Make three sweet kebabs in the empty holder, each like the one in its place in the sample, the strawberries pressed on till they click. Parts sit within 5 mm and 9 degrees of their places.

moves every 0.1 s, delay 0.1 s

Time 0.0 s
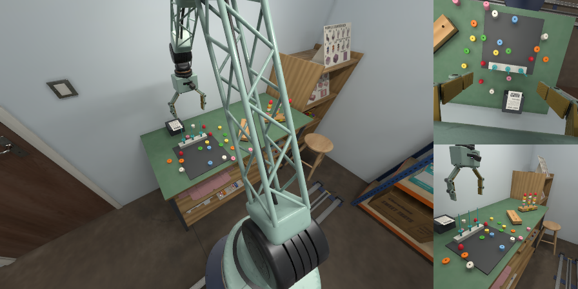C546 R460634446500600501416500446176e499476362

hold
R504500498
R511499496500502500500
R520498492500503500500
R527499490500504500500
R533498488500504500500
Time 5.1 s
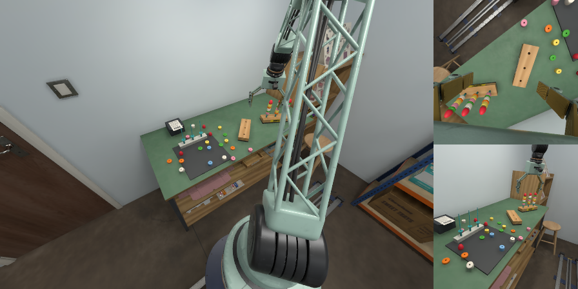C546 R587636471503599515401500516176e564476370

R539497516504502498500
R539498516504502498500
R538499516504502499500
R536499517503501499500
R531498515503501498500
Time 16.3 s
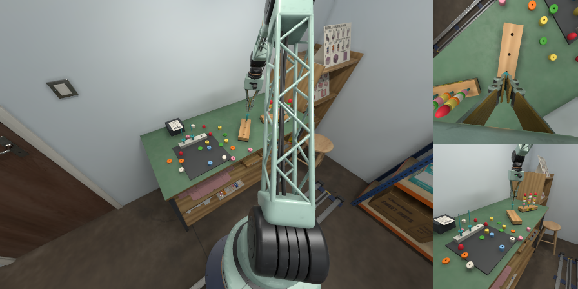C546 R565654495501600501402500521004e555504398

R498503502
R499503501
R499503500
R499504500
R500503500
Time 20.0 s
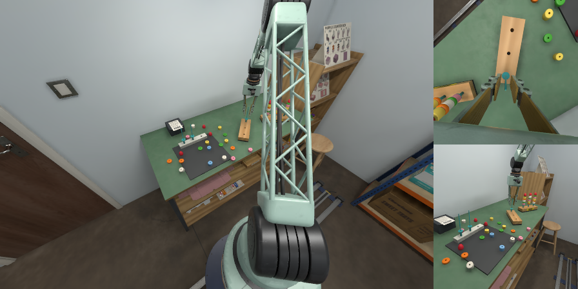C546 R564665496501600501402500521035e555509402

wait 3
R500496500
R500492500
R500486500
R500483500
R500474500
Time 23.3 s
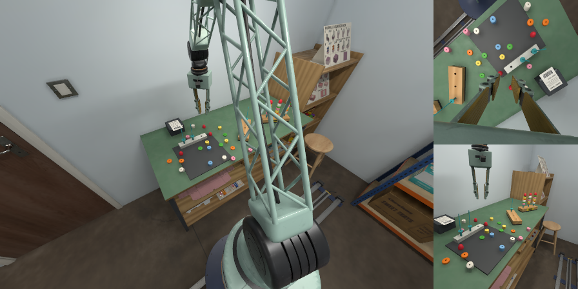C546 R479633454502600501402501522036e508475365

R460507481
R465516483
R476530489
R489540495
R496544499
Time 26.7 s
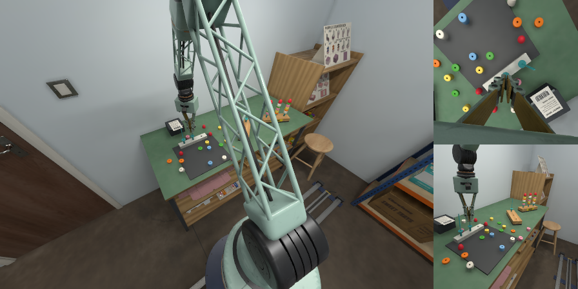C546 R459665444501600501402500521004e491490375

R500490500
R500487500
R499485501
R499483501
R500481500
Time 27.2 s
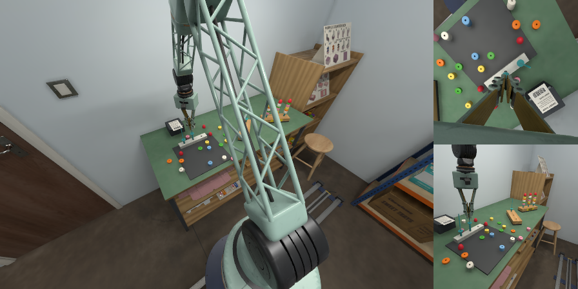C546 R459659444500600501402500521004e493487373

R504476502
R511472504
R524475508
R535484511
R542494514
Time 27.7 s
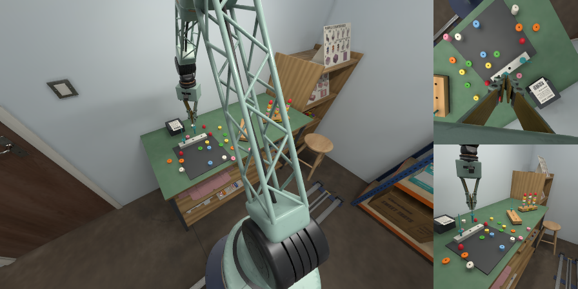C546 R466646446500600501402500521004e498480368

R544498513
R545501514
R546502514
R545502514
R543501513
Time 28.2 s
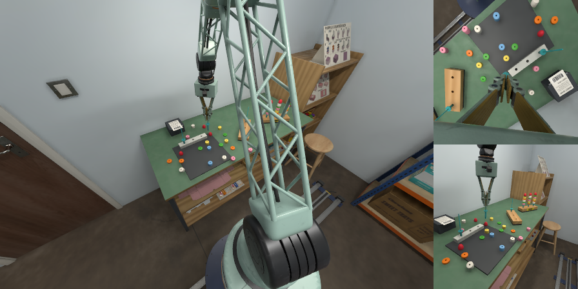C546 R490645454499600500402499521004e512479371

R543499513
R544500514
R545500514
R545500514
R545500514
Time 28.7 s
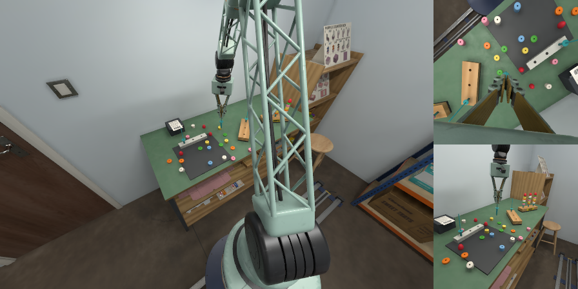C546 R514645462499600500402499521004e526480376

R544500514
R544501514
R545501514
R545501514
R545500514
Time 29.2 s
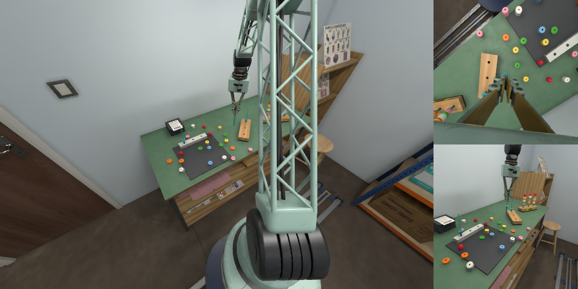C546 R539646469499600500402499521004e539483380

R543501514
R540505512
R531513509
R521519506
R510519504
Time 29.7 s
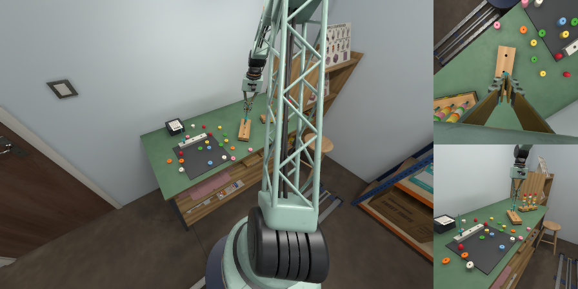C546 R559649476499600500402499521004e551489385

R502515502
R498508500
hold
hold
R500500500
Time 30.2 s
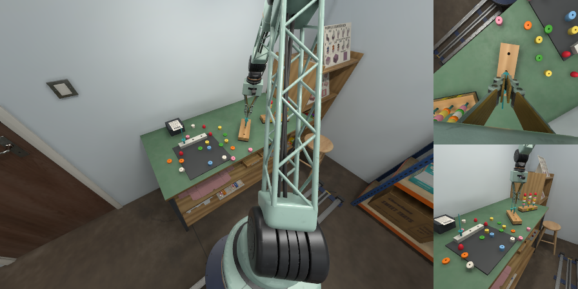C546 R560655477501600501402501521004e552492388

hold
R499501500
R498501500
R498503500
R499504500
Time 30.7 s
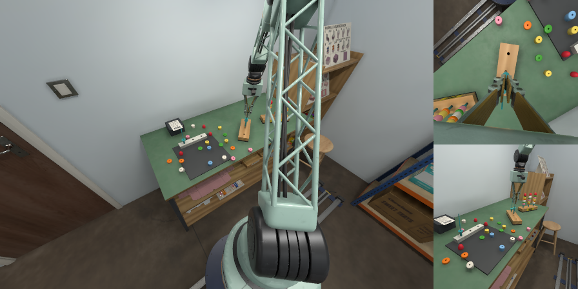C546 R560655477501600501402500521004e552492388

R500505500
R500504500
R500503500
R500503500
R501503500
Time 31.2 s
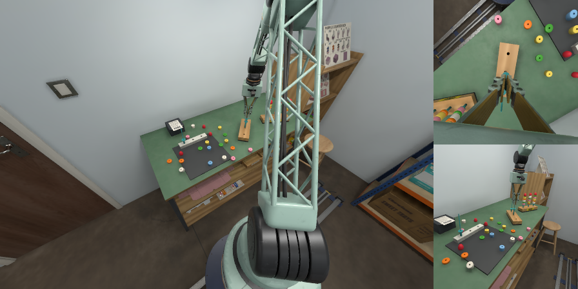C546 R560657477501600500402500521004e552493389

R501503500
hold
R500502500
R499503500
R499505500
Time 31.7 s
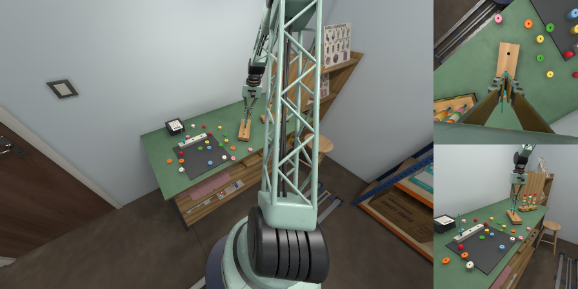C546 R560658477500600501402500521004e552494390

R500505500
R500505500
R500505500
R500505500
R500505500
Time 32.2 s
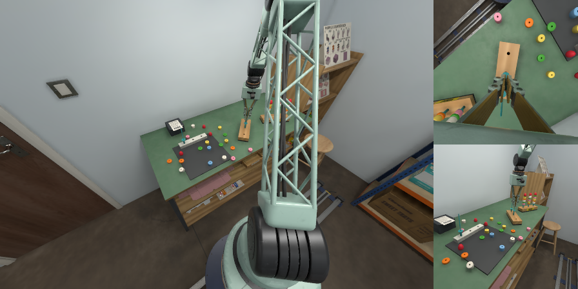C546 R560661477501600500402500521004e552495391

R500505500
R500505500
R500505500
R500504500
R500503500
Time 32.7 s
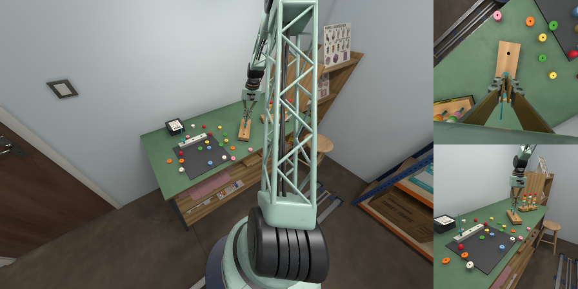C546 R560664477501600500402500521004e553497392

hold
R499501500
R500501500
R500502500
R500502500
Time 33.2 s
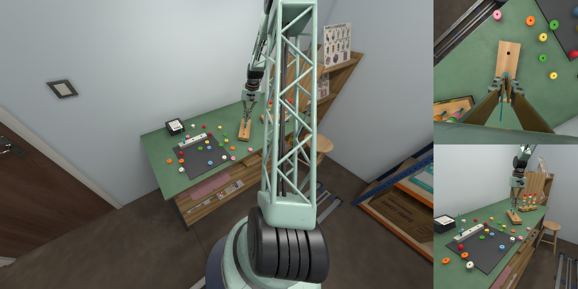C546 R560665477501600501402501521004e552497393

R500500500
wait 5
R500500500500500500530
hold
hold
hold
hold
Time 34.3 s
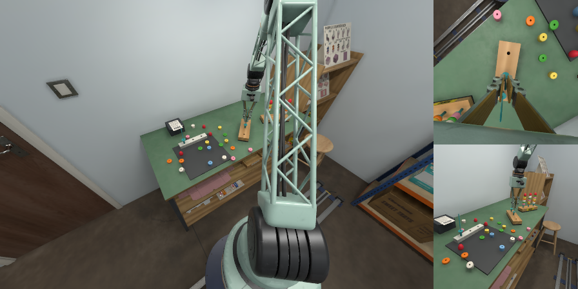C546 R560665477501600501402500521015e553497393

hold
hold
hold
hold
hold
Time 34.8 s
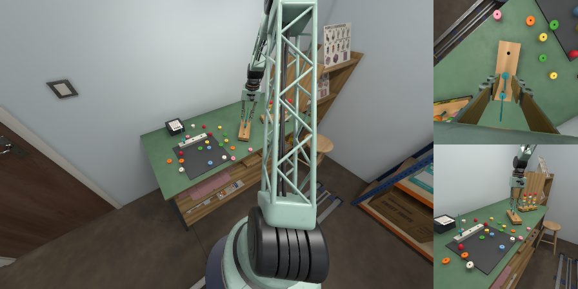C546 R560665477501600501402500521036e553497393

hold
hold
R500496500
R500491500
R500486500
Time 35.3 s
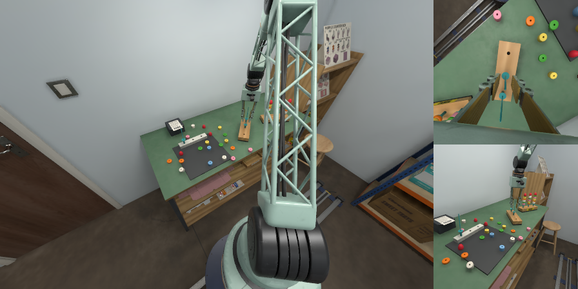C546 R560664477501600500402500521036e552497393

R500482500
R500474500
R500465499
R499459500
R496456499
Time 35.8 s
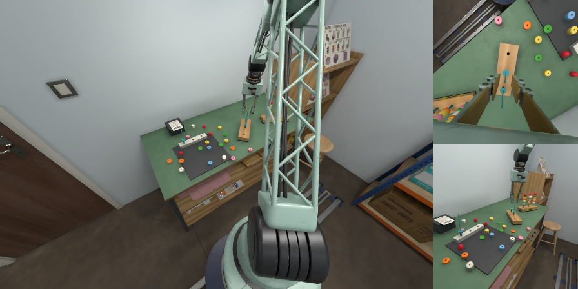C546 R560652476501600501402500521036e552490387

R486460496
R475469493
R464482488
R458493484
R455499484
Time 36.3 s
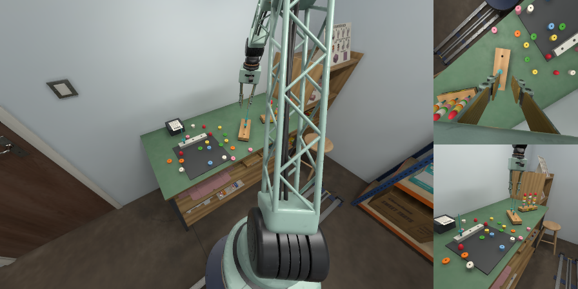C546 R550634473501600501402500521036e546480377

R454500485
R454500484
R455499483
R455499483
R455500484
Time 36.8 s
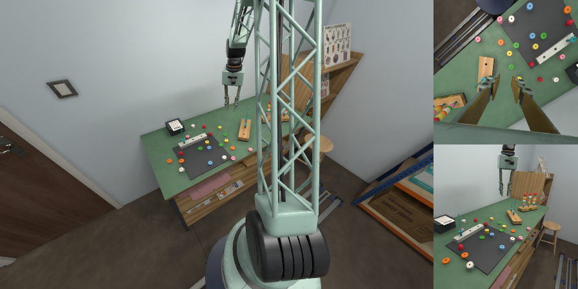C546 R525633464502600501402501522036e533476371

R456501484
R456501484
R455500485
R455500485
R455501484
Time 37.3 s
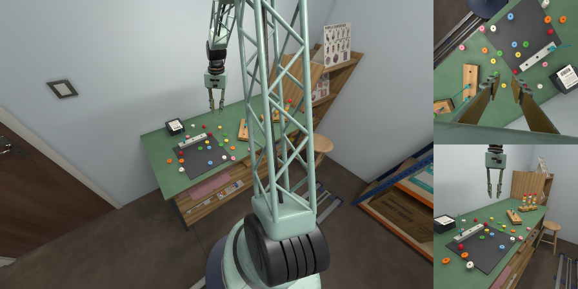C546 R501633455502600501402501522036e520473366

R455501484
R455500485
R454500485
R454500485
R454500485
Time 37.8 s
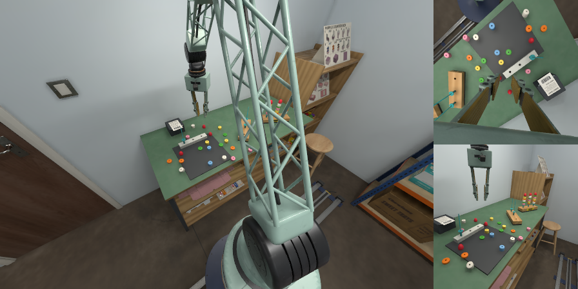C546 R476633447502600501402502522036e507473361

R455500484
R456501483
R458506483
R462513485
R473527490
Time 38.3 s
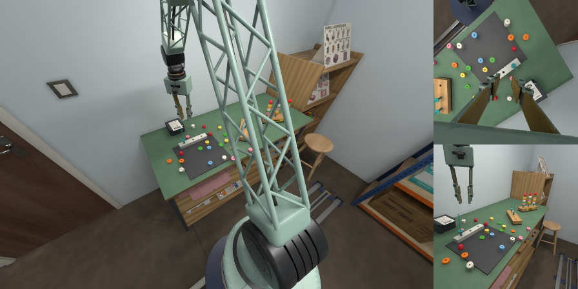C546 R452634438502600501402502522036e494474357

R485539494
R495546499
R500545500
R502539500
R501532499
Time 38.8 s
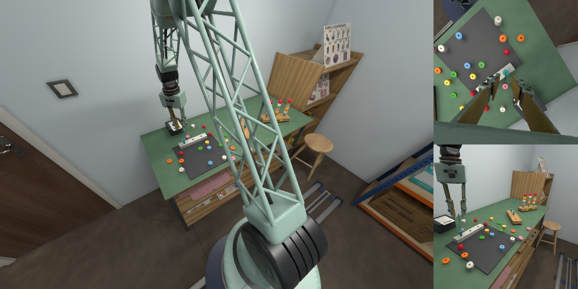C546 R444654435502600500402502522036e485484365

R501523499
R500517500
R500508500
hold
R500500500
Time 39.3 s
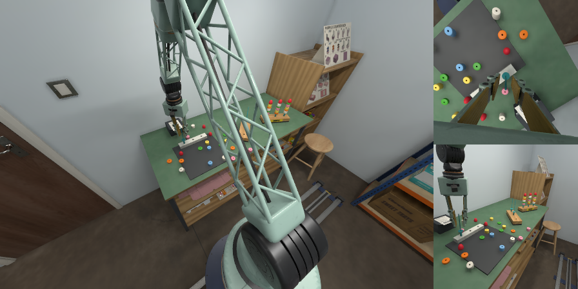C546 R444666434501600500402501521036e482490370

hold
hold
hold
R500500500500500500484
R500500500
hold
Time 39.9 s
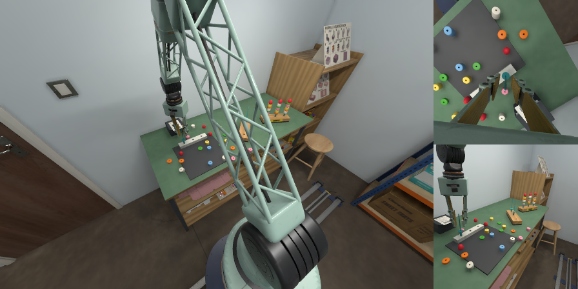C546 R444666434501600500402500521036e482490370

hold
hold
hold
R500500500500500500489
hold
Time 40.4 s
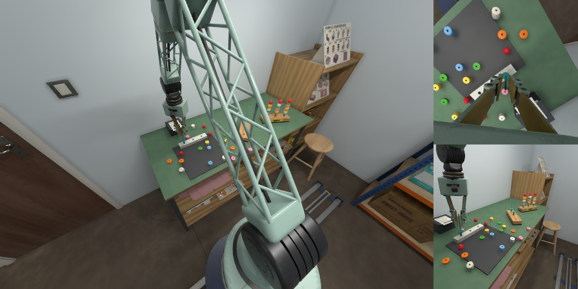C546 R444666434501600500402500521020e482490370

R500500499
hold
R500500500500500500492
hold
hold
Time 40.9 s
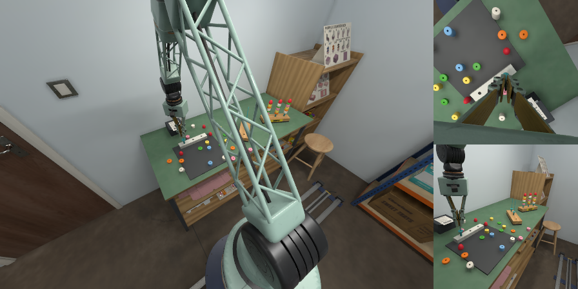C546 R444666434501600501402500521004e482490370

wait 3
R500498500
R500496500
R500493500
R499491500
R500487500
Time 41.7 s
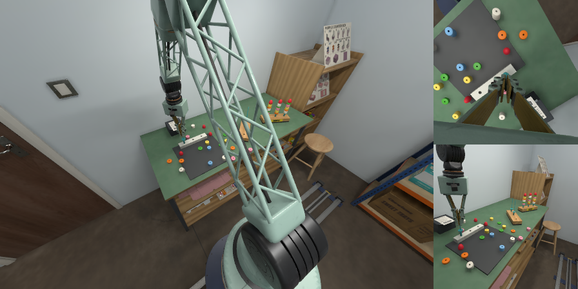C546 R444664434500600501402500521004e482489369

R500484500
R500482500
R500482500
R503477501
R509472503
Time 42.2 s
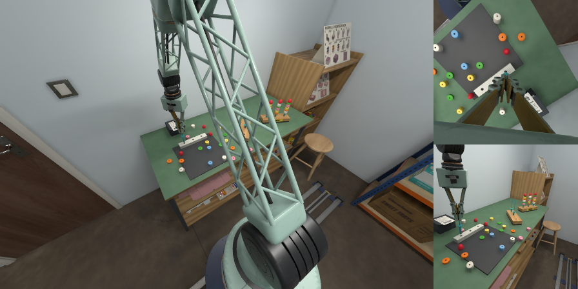C546 R444656434500600501402500521004e485484365

R523475504
R535484506
R542493508
R544497510
R544501510
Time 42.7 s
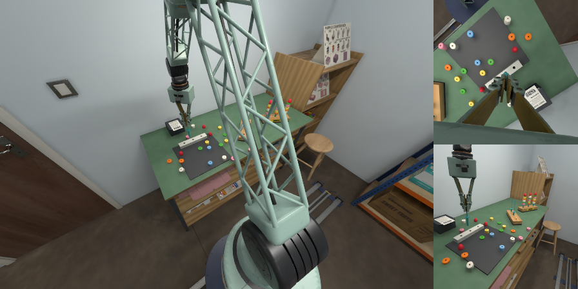C546 R458645437499600501402499521004e495477362

R545501509
R545500508
R545499508
R545499508
R545500509
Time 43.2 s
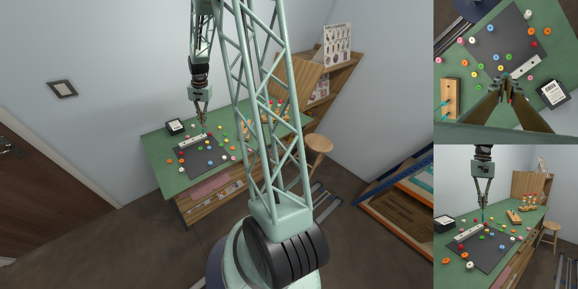C546 R482645442499600500402499521004e509475365

R545500509
R545500509
R545501509
R545501508
R545501508
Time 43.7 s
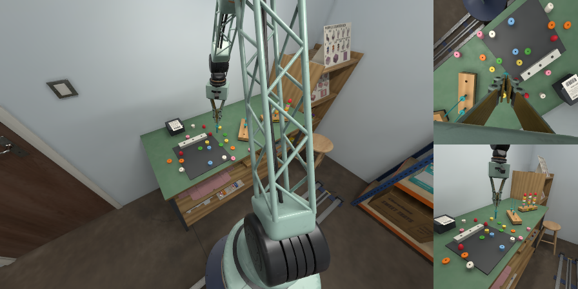C546 R507645447499600500402499521004e523474368

R545501509
R545501509
R544500509
R544499509
R544500509
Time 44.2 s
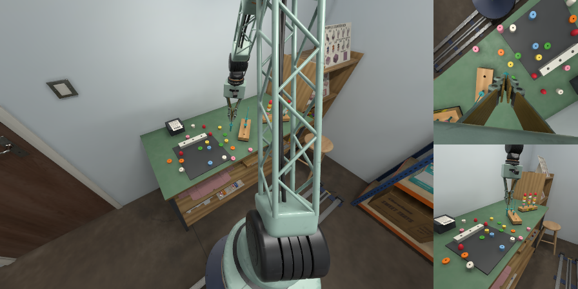C546 R531646452499600500402499521004e536475371

R544503508
R541505507
R531512506
R520518504
R509519502
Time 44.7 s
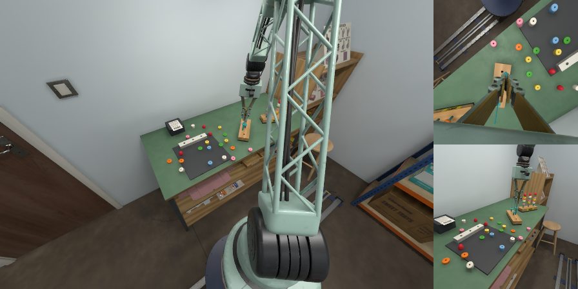C546 R553648456499600500402499521004e549479375

R503514500
R500507500
hold
R499500500
hold
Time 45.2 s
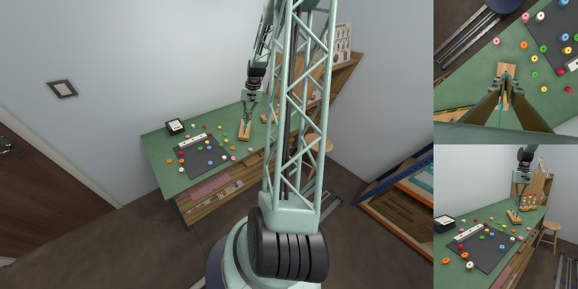C546 R556654457501600500402501521004e550482378

hold
R500501500
R501502500
R501503501
R500504501
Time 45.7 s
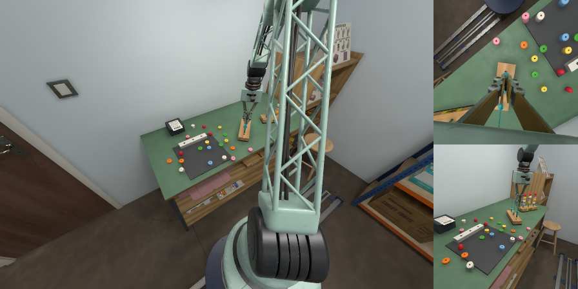C546 R556655457501600500402500521004e550482378

R500505500
R500505500
R500504500
hold
R500502500
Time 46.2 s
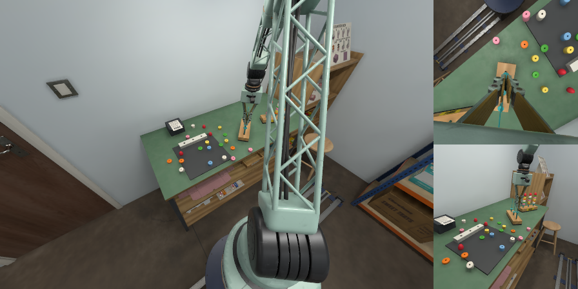C546 R556657457501600500402500521004e550483380

R500502500
R500503500
R500502500
R500503501
R500505501
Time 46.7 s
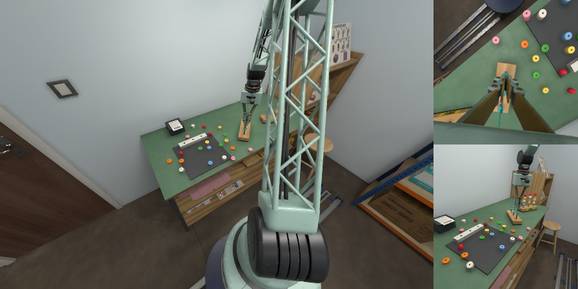C546 R556658457501600500402500521004e550484380

R500506500
R500506500
R500506500
R500506500
R499506499
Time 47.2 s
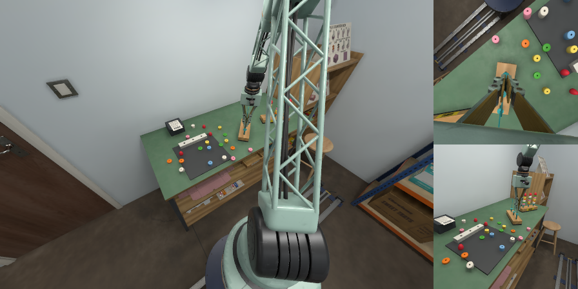C546 R556662457501600500402500521004e550485382

R499506499
R499506500
R500505500
R500504500
R500503500
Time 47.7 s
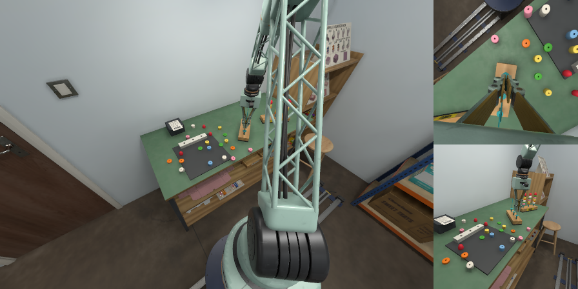C546 R555665457501600500402501521004e550487384

R500502500
R500500500
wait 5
R500500500500500500530
hold
hold
hold
hold
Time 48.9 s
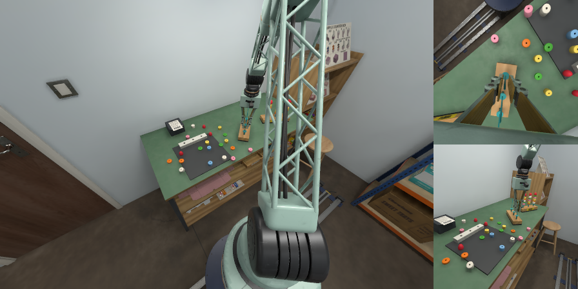C546 R555665457501600500402501521023e550487384

hold
hold
hold
hold
hold
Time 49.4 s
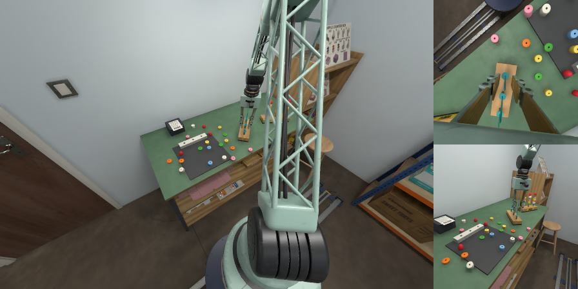C546 R555665457501600500402501521036e550487384

R500497500500500500510
R500492499
R500486499
R500482500
R500475500
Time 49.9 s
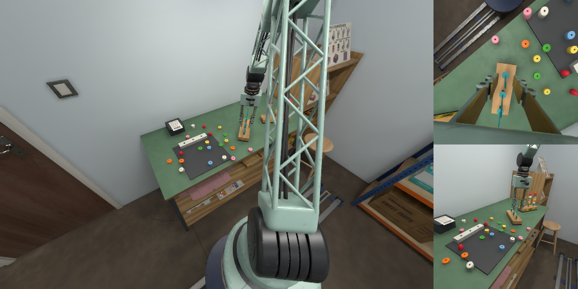C546 R555661457501600501402500521046e550485382

R500467499
R501458500
R500456503
R488462507
R473472511
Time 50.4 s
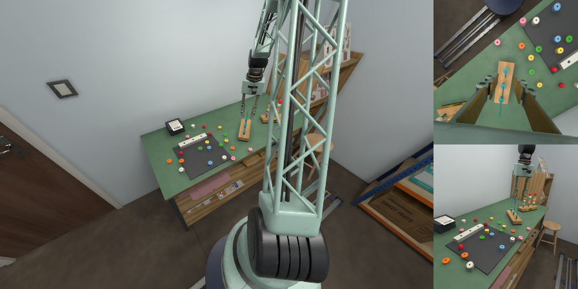C546 R555640457501600501402500522046e549476372

R461486513
R457497512
R454505513
R454509513500500501500
R456511514500501501500
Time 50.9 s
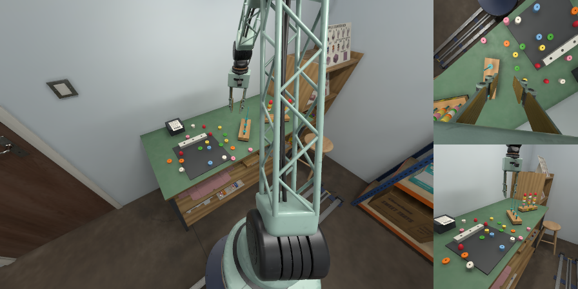C546 R533636464501600500402501522046e538476372

R457513516
R457516516501501501500
R458518515501502502500
R457518513
R457519514501501501500
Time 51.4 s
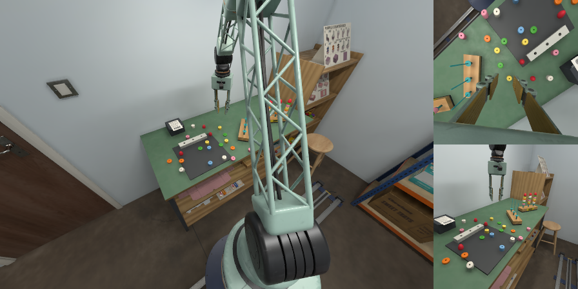C546 R510644472501600499403501525046e525485380

R457518513501501501500
R458517514
R459517514502501502500
R457517513502502502500
R456517514
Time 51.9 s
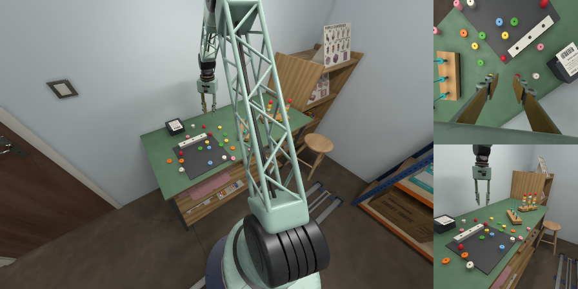C546 R487653479501600499404501527046e512496388

R456517514501501501500
R457516514501501501500
R459517514
R461523512501501501500
R465529511
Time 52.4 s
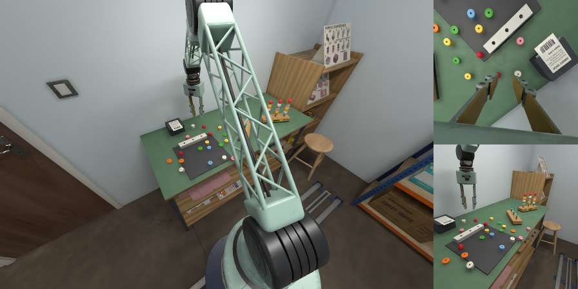C546 R464662486502600499404502529046e497509395

R474536509502501502500
R484539505
R492537502
R496531500
R500523500
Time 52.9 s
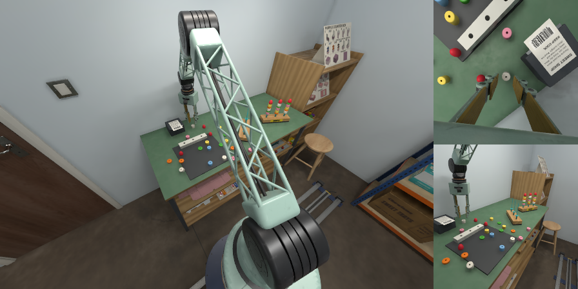C546 R453681489501600499405501530046e488525402

R501517499
R500509500
R500502500
hold
hold
